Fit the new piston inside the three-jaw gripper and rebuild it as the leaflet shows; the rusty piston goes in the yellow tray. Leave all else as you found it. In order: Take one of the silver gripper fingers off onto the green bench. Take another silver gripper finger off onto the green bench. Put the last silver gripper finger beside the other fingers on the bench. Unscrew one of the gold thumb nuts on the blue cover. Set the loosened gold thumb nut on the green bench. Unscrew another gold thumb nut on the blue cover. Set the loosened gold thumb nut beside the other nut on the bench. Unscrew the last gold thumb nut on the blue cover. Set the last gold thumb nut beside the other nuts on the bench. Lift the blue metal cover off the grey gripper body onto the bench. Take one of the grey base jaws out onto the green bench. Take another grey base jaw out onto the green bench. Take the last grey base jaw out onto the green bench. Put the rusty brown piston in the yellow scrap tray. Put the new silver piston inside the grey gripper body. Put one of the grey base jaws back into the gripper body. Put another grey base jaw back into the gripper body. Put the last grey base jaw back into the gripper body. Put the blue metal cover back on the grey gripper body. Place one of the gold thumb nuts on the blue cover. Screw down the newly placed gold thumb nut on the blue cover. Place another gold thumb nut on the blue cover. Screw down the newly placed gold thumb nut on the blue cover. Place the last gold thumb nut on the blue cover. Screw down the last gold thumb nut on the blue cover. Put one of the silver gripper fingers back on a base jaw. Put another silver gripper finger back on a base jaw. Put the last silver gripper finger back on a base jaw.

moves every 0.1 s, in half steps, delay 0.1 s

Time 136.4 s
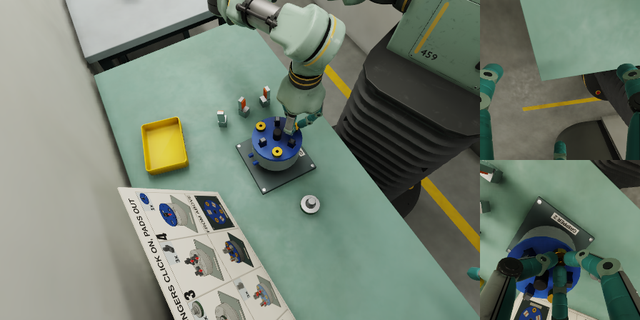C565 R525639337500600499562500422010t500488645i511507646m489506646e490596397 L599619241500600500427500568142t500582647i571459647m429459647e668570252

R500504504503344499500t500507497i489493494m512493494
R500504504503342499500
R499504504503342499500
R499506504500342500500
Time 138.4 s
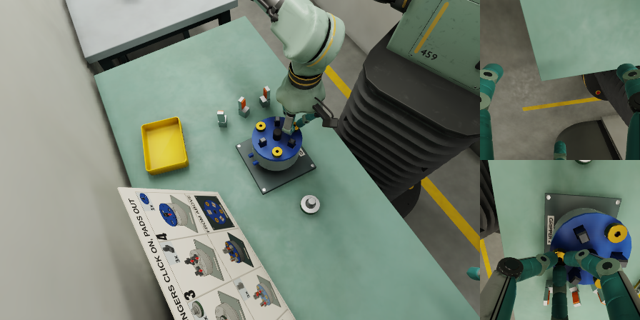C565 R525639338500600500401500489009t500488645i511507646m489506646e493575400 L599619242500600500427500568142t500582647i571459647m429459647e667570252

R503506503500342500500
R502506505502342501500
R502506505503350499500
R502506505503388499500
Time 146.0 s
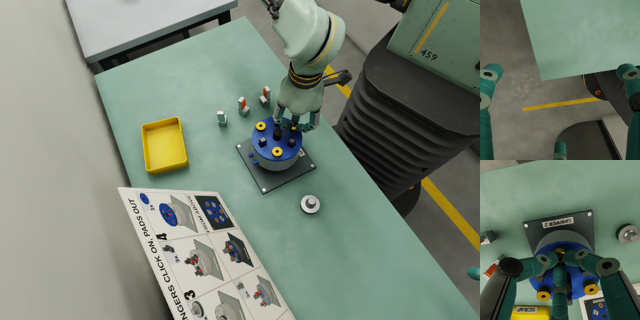C565 R525638337500600499477499403009t500489645i512507646m489506646e495571401 L599619242500600500427500568142t500582647i571459647m429459647e667570252

R500496504501532498500t500503498i493496496m508495495
R500496504500570500500t500496500i500500499m500500499e501498498
R502496505500604500500t500492501i505503500m494503500
R502496505500630500500t500491502i505505501m493503501
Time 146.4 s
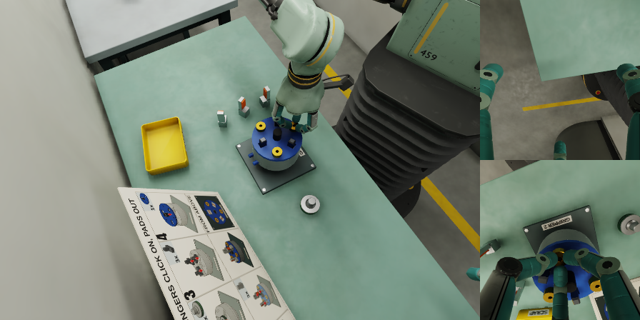C565 R525638338500600500457500410011t500487645i513506646m489507646e495571401 L598619241500600500427500568142t500582647i571459647m429459647e667570252

R503496503500642500500t500494501i505504501m493503501
R501496503500646500500m497502501
R499496502500646500500
R499498502500648500500
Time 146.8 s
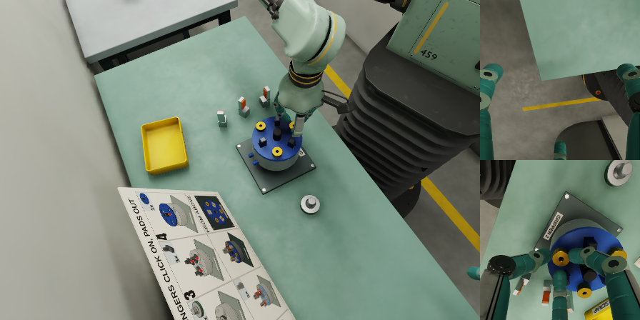C565 R525638338500600500407500464025t500480646i517510646m482510647e494572401 L599619242500600500427500568142t500582647i571459647m429459647e668570252

R501498503500648500500
R501498503500648500500
R501498503500648500500
R501498503500648500500
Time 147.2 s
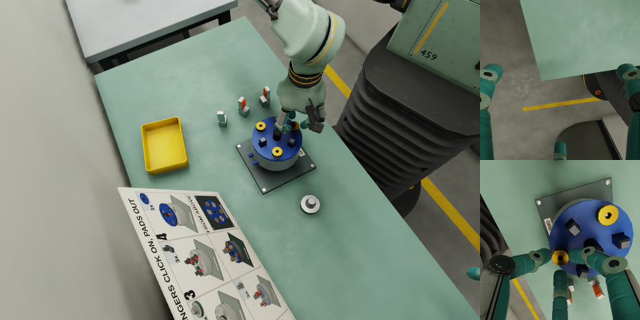C565 R525638338500600500409500541025t500479646i518510646m482511647e493575401 L599619242500600500427500568142t500582647i571459647m429459647e667570252

R502498501500648500500
R501498503500648500500
R501498503499648502500
R501498503499648502500
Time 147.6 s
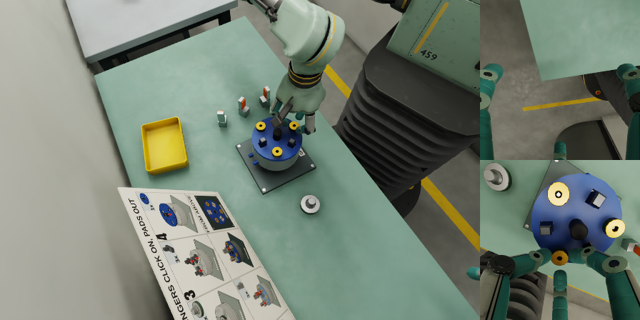C565 R525638338500600500475500597025t500479646i518510646m482511647e492579400 L599619242500600500427500568142t500582647i571459647m429459647e668570252

R501498503500648500500
R501498503500648500500
R501498503500648500500
R502498501500646500500
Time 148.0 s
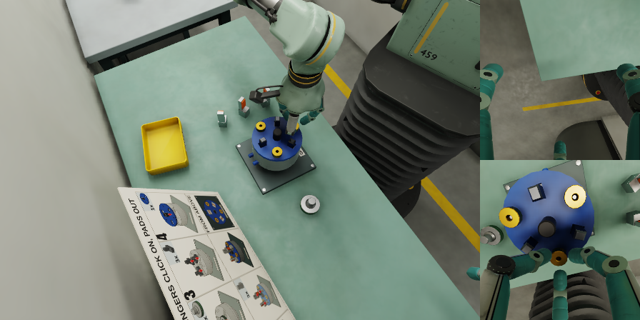C565 R525638338500600500543500590025t500479646i518510646m482511647e492581400 L599619242500600500427500568142t500582647i571459647m429459647e668570252

R502498501500646500500
R502498501500648500500
R501498503500648500500
R501498503500648500500
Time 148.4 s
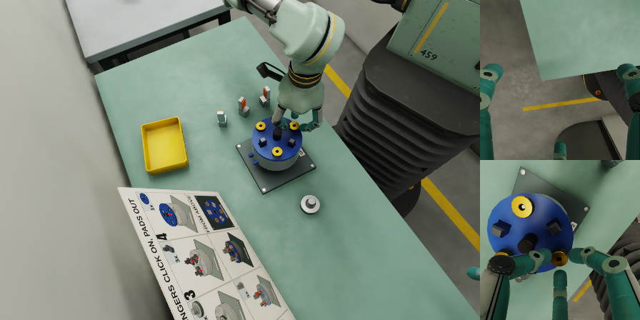C565 R525638338500600500595500532025t500479646i518510646m482511647e491585399 L599619242500600500427500568142t500582647i571459647m429459647e668570252

R501498503500648500500
R501498503500648500500
R501498503500648500500t500503500i497498500m504497500
R501498503500648500500t500504500i496498500m505497500e499522491
